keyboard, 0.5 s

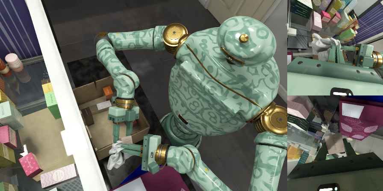R 6 751 243, -1 61 -80, 75 53 39, 49. L 18 716 199, -89 38 24, 1 -51 86, 3. Base. Camera 1171, 10 86 50, 99 -11 0

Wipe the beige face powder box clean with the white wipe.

R> e2 l3 x10 L> a12 r8 z3
